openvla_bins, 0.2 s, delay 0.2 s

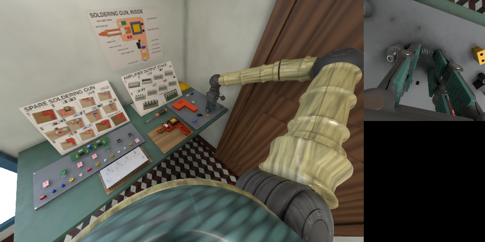R 222 -99 948, 0 68 73, -74 49 -46, 24. Base. Head -27 47. Camera 1455, 0 -68 -73

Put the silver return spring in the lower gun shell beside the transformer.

128 128 128 128 128 128 29 128 128 128 128 128
